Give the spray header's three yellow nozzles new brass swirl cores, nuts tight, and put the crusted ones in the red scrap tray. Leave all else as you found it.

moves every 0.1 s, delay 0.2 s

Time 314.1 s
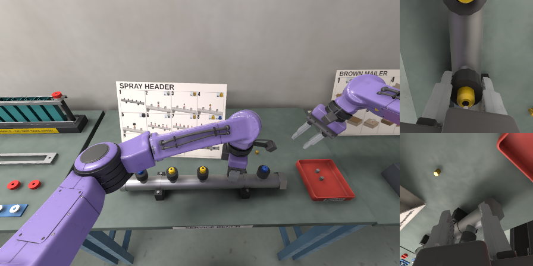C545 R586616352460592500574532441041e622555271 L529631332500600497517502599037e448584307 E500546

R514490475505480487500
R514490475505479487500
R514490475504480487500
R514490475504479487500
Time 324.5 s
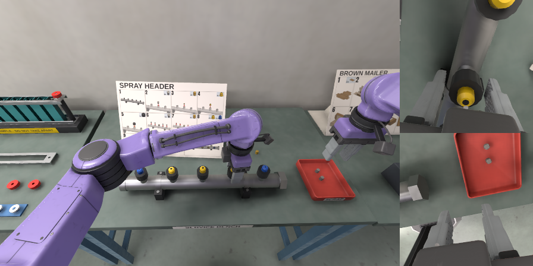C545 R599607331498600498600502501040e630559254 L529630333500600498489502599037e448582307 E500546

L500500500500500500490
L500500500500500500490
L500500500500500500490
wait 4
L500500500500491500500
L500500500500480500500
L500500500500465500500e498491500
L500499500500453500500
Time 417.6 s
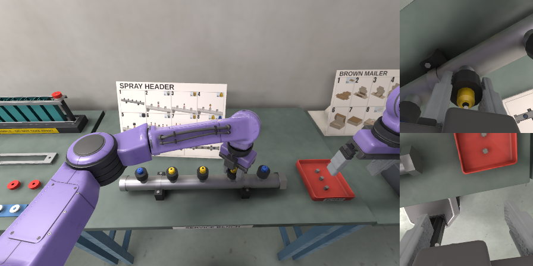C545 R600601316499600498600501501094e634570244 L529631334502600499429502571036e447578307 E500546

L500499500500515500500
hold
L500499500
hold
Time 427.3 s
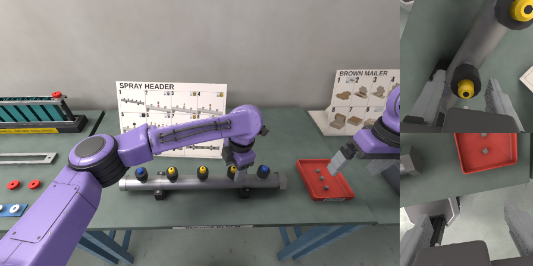C545 R600602316498600498600502501094e634570244 L529625333501600498460502592054e448577307 E500546

L486467500500479500500
L476475500500478500500
L467485500500477500500e467485500
L460494499500477500500
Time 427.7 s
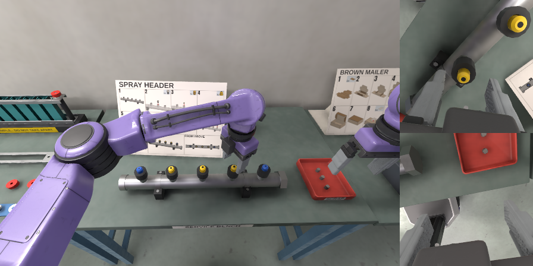C545 R600600316498600498600502501094e634569244 L524613334502600499439502579054e444568307 E500546

L457498499500478500500
L458500499500479500500
L461501499499480500500e463495495
L468506500499481501500
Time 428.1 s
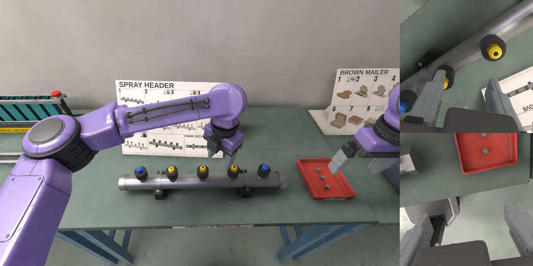C545 R600601316498600498600502501094e634570244 L513612334503600500424502564054e432565307 E500546

L475510500499484501500
L484513500499487501500
L492514500500490500500
hold
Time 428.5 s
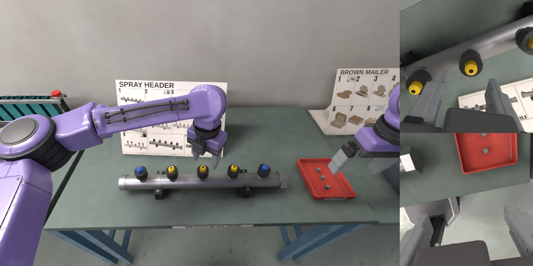C545 R600600316498600498600502501094e634569244 L504614334502600499413502549054e424564306 E500546

hold
hold
hold
hold
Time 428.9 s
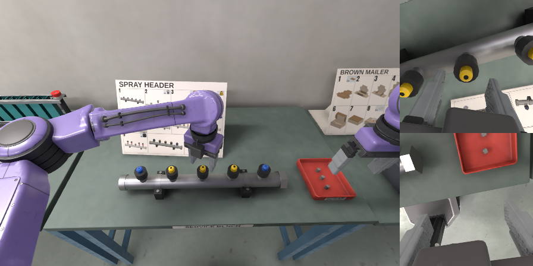C545 R600600316499600498600502501094e634569244 L503617334502600500410502544054e423565305 E500546

L500508500
L500515499
L500524499e500516502
L500528500
L499529500
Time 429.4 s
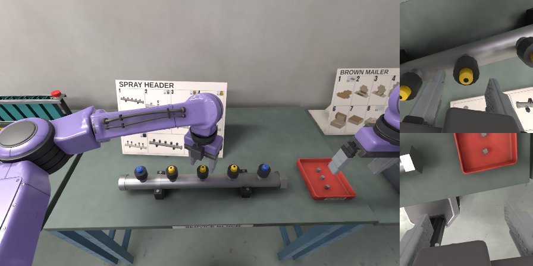C545 R600600316499600498600502501094e634569244 L503620334502600499410502544054e423567306 E500546

L499526499
L500518499
hold
L500504500
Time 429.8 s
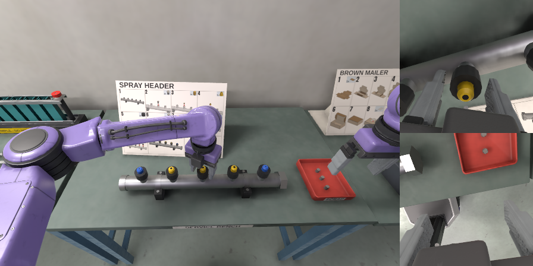C545 R600601316499600498600502501094e634570244 L503629334502600499410502544054e423572306 E500546

L500501500500499500491
hold
hold
hold
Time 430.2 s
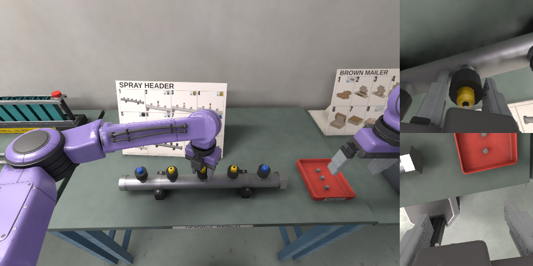C545 R600601316498600498600502501094e634570244 L503630334502600499410502544045e423573306 E500546

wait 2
L500500500500500500460
L500500500500500500460
L500500500500500500463
hold
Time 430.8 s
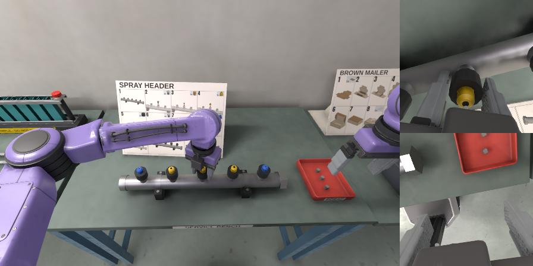C545 R600601316499600498600501501094e634570244 L503630334502600499410502544037e423573306 E500546

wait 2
L500500500500503500500
L500500500500506500500
L499500500500510500500
L499500500500513500500e499507500
L499500500500515500500
L499500500500515500500
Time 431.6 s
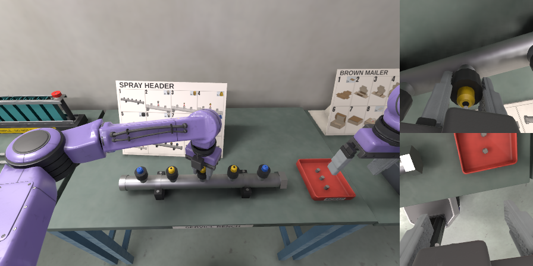C545 R600601316498600498600502501094e634570244 L503630334502600499413502549037e423573306 E500546

L499500500500515500500
L499500500500515500500
hold
hold
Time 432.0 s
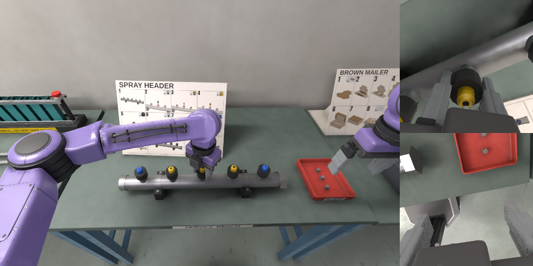C545 R599601316498600498600502501094e634570244 L503630334502600499420502561038e422575306 E500546

L499500500500504500500
hold
hold
hold
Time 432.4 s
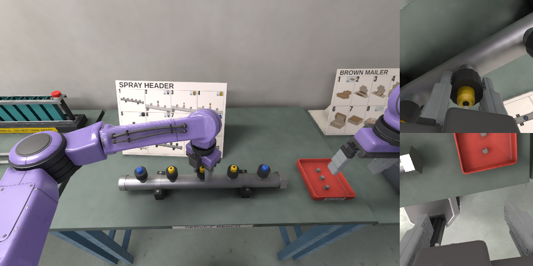C545 R599601316498600498600502501094e634570244 L503630333502600499424502565037e422575306 E500546

L499500500500505500500
L499500500500509500500
L499500500500512500500
L499500500500514500500e501507500
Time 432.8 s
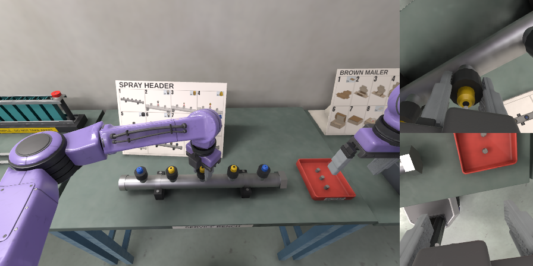C545 R600601316498600498600502501094e634570244 L504630333502600499427502568037e422575306 E500546

L499500500500514500500
L499500500500514500500
L499500500500514500500
L499500500500513500500
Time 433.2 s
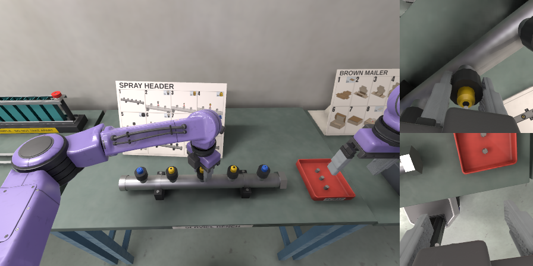C545 R600602316498600498600502501094e634570244 L504631333502600498437502578037e422578306 E500546

L499500500500510500500
hold
hold
hold
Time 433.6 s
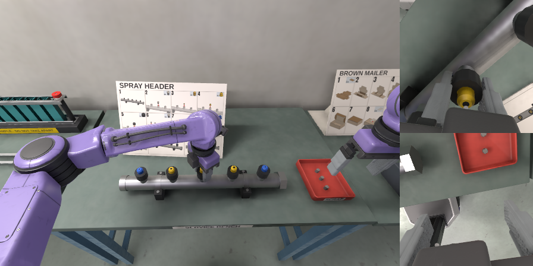C545 R599602316498600498600502501094e634570244 L504631333502600498443502582036e422578306 E500546

hold
L499500500500505500500
L499500500500508500500
L499500500500511500500
L499500500500511500500
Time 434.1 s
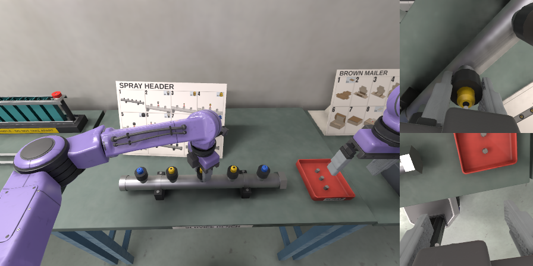C545 R599602316498600498600502501094e634570244 L504631333502600498445502583036e422578306 E500546

L499500500500509500500
L499500500500507500500
hold
hold
